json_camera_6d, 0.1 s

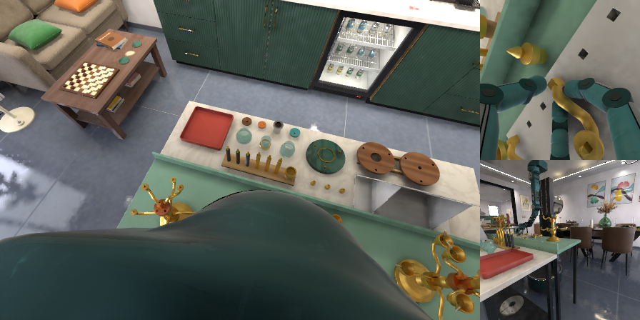R 222 291 876, 17 -27 95, -17 94 30, 20, tips 0 -25 153, 13 7 152, -13 7 152. Base. Camera 1719, 0 -46 -89
{"arm": {"position": [0.222, 0.291, 0.876], "rotation": [0.971, 0.212, -0.110, -0.171, 0.939, 0.299], "gripper": 0.020, "thumb": [0.000, -0.025, 0.153], "index": [0.013, 0.007, 0.152], "middle": [-0.013, 0.007, 0.152]}, "base": [0.000, 0.000, 0.000]}

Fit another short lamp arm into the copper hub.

{"arm": {"position": [0.222, 0.291, 0.876], "rotation": [0.971, 0.212, -0.110, -0.171, 0.939, 0.299], "gripper": 0.016, "thumb": [0.000, -0.026, 0.153], "index": [0.010, 0.006, 0.152], "middle": [-0.010, 0.006, 0.152]}, "base": [0.000, 0.000, 0.000]}
